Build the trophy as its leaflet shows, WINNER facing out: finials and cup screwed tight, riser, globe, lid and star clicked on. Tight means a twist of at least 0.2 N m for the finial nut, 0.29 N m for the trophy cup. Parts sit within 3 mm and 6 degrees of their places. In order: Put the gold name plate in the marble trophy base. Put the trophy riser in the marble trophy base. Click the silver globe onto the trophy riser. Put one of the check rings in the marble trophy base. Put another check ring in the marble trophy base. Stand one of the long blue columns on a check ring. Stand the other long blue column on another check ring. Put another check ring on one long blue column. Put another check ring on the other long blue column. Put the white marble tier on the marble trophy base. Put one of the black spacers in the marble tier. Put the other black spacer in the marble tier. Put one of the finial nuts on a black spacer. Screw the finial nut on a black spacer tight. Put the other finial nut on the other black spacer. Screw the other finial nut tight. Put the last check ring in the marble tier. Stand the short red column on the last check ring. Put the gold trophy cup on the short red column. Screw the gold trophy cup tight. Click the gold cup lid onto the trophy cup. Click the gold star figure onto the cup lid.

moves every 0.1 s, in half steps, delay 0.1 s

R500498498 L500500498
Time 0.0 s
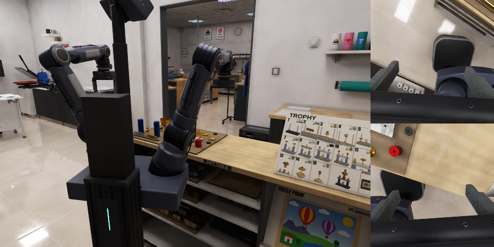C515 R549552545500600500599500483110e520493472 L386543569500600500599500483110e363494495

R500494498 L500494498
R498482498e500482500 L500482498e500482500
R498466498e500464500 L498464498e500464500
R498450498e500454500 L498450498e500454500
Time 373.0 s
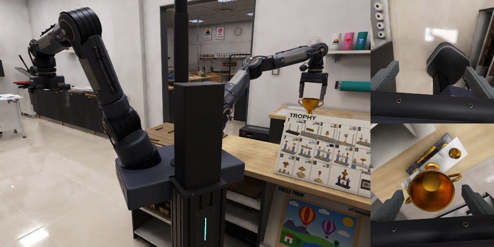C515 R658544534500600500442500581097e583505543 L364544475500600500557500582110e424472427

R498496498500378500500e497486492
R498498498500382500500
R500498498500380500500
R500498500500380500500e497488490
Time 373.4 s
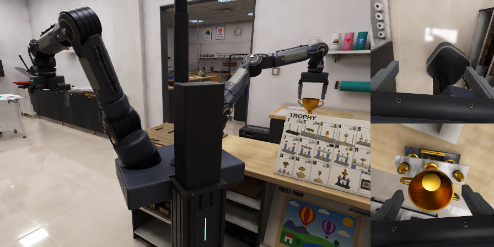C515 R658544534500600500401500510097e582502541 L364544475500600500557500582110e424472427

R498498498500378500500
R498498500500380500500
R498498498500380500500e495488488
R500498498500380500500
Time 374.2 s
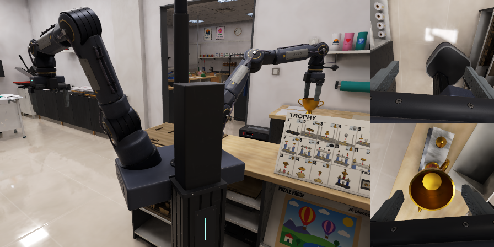C515 R658544534500600500505500400097e581497535 L364544475500600500557500582110e424473427

R498498500500380500500
R500500498500382500500
R500500498500382500500
R498498498500382500500e497492490
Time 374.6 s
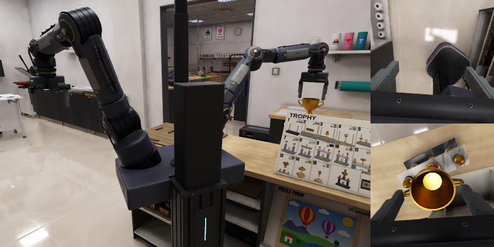C515 R658543534500600500578500438097e581494533 L364544475500600500557500582110e424472427

R498498498500380498500
R500498500500380498500
R500498500500378500500
R498498498500380500500
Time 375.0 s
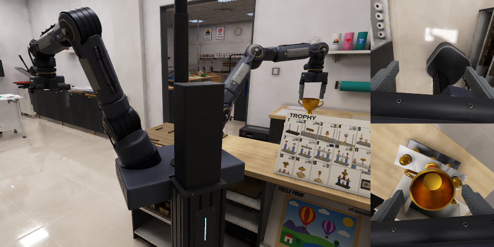C515 R658543534500600500598500519097e580492530 L364544475500600500557500582110e424472427

R498498498500382500500
R500498498500382500500e501498492
R500500500500384500500
R498506500500408500500
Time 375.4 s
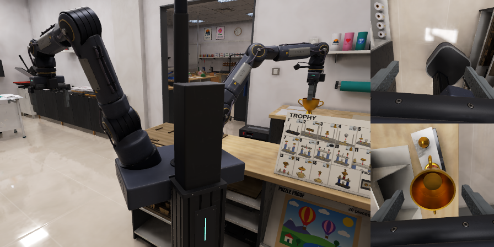C515 R658543534500600500542500591097e581491527 L364544475500600500557500582110e424472427

R498512500500434500500
R500522500500460500500
R500528500500480500460
R500518498500494498460
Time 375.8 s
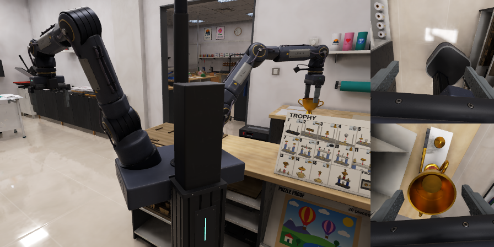C515 R658547534499600500510500600097e581491526 L364544475500600500557500582110e424472427

R500506498500498498460
hold
R498498498500500500460
R498498500500500500460
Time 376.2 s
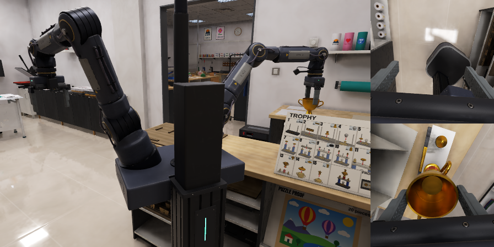C515 R659549534500600500508500600078e581490526 L364544475500600500557500582110e424472427

R498498500500506500490
R498500500500530500490
R496500498500560500490
R496500498502590500500
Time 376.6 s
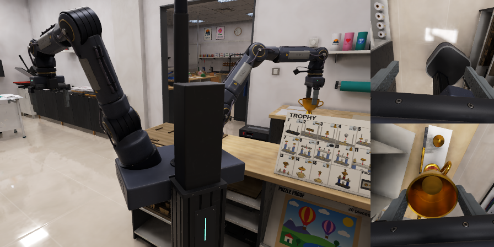C515 R659549534500600500522500598077e580490526 L364544475500600500557500582110e424472427

R496500500502608500500e498508518
R496502500502618500500
R496502500502624500500
R496502498502622500500
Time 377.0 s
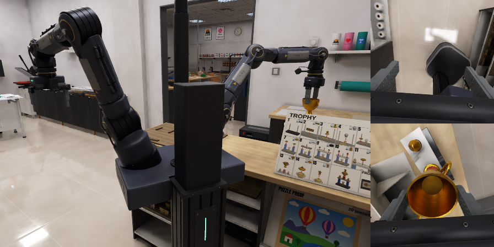C515 R658549534500600500583500556077e580492529 L364544475500600500557500582110e424473427

R496502498500624500500
R498502500500624500500
R498502500500622500500e500512520
R498502500500622500500
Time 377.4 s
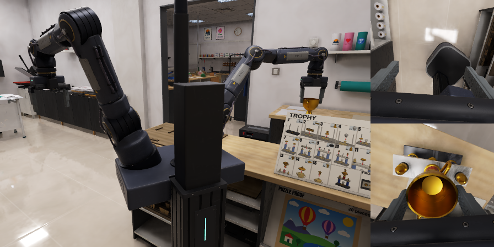C515 R658549534500600500592500461077e580494533 L364544475500600500557500582110e424472427

R498502500500620500500
R500502500500620500500
R500502500500620500500e502518518
R500502500500620500500
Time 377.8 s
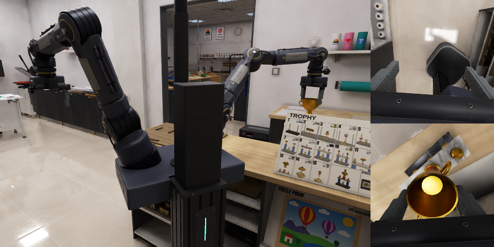C515 R658549534500600500540500409077e580496535 L364544475500600500557500582110e424472427

R498502500500622500500
R498502498500624500500e500516518
R500502498500620500500
R500502498500622500500
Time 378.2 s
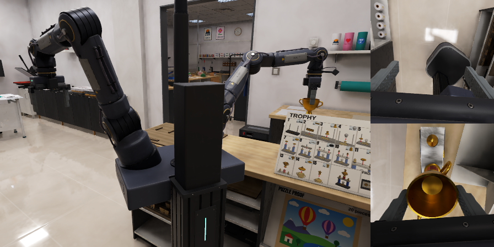C515 R658549534500600500448500415077e581500539 L364544475500600500557500582110e424473427

R500502498500622500500e503518516
R500502498500622500500
R500502498500624500500
R498502498500624500500e503518514
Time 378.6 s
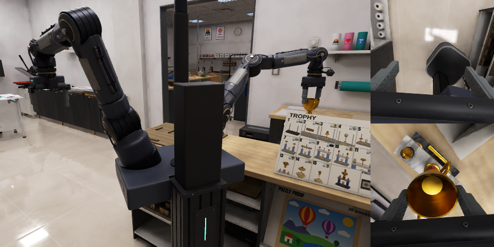C515 R658549534500600500403500475077e582502541 L364544475500600500557500582110e424472427

R498502498500622500500
R498502498500620500500
R496504498500624500500e503520514
R496504498500620500500
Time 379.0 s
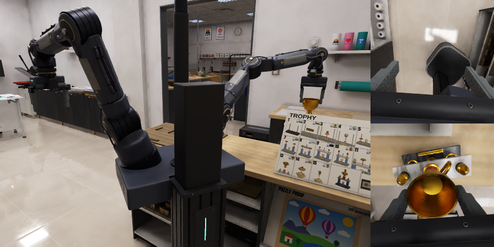C515 R658549534500600500418500557077e582505543 L364544475500600500557500582110e424472427

R496504498500618500500
R496502498500594500500
R496502498500570500500e503514510
R496502498500538502500
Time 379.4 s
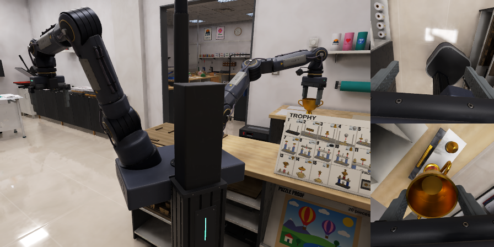C515 R659549534501600500482500598077e583509546 L364544475500600500557500582110e424473427

hold
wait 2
R496502500500504500514
hold
hold
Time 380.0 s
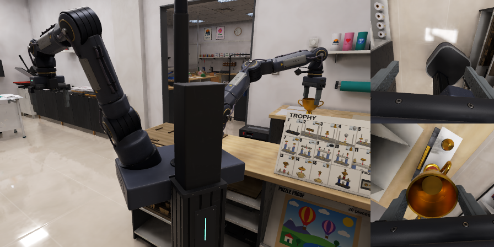C515 R659549534500600500487500599077e584509546 L364544475500600500557500582110e424472427

hold
hold
hold
R500484498
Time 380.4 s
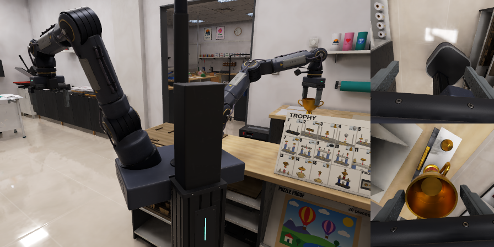C515 R658549534500600500489500599091e583509546 L364544475500600500557500582110e424472427

R500458498
R487440507500494500500
R464438523500482502500
R440454543500460504500
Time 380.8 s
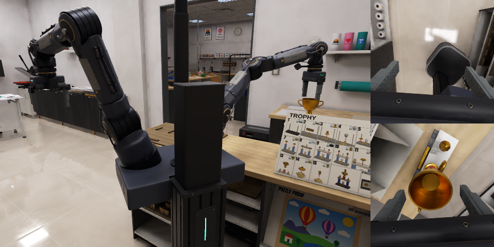C515 R657541536500600500486500599091e583507544 L364544475500600500557500582110e424472427

R419474557497436506500
R408492564497418508500
R406502566495414508500e406458522
R405508568493412507500e404462517
